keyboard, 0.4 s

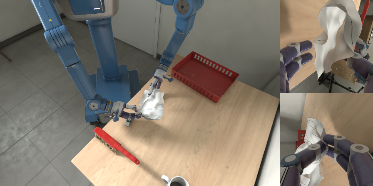R -21 744 422, 92 38 -9, -39 89 -23, 0, tips 0 -7 146, 12 3 147, -12 3 148. L 54 734 552, -42 52 -74, -26 -85 -45, 46, tips 0 32 145, 12 -31 146, -12 -31 147. Camera 799, -1 80 61, 100 2 0

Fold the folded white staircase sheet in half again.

L> d4 r3 i6 q7 j8
